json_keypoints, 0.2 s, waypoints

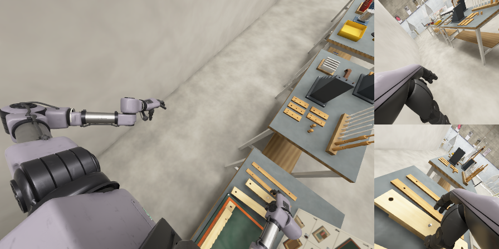R 473 -421 50, 0 0 -100, 100 1 0, 62, tips 15 8 124, 24 85 126, 5 86 126, -14 86 121, -36 86 109. L 361 438 260, 0 0 -100, -100 0 0, 96, tips 15 12 123, 26 -105 124, 5 -106 125, -16 -106 122, -40 -102 103. Base. Camera 204 40 954, 30 27 -92, 67 -74 0
{"right": {"points": [472.6, -420.7, 170.3, 432.0, -421.5, 50.2, 514.0, -420.4, 50.5], "thumb": [14.6, 8.4, 124.3], "index": [24.0, 85.3, 125.6], "middle": [5.0, 85.6, 125.5], "ring": [-14.3, 85.8, 121.3], "little": [-36.2, 85.7, 109.0]}, "left": {"points": [361.4, 437.6, 379.7, 303.4, 437.7, 259.7, 419.4, 437.6, 259.7], "thumb": [15.0, 12.0, 123.1], "index": [25.9, -105.4, 124.4], "middle": [5.0, -106.2, 125.3], "ring": [-16.1, -106.3, 121.7], "little": [-39.7, -102.0, 103.2]}, "base": [0.0, 0.0, 0.000]}

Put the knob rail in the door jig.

{"right": {"points": [472.5, -421.5, 169.0, 431.8, -422.5, 48.9, 514.1, -421.4, 49.2], "thumb": [14.6, 8.9, 124.3], "index": [23.7, 85.5, 125.6], "middle": [5.0, 85.7, 125.5], "ring": [-14.0, 85.1, 121.3], "little": [-35.6, 85.0, 109.1]}, "left": {"points": [361.3, 437.4, 379.7, 303.3, 437.4, 259.7, 419.3, 437.4, 259.7]}}
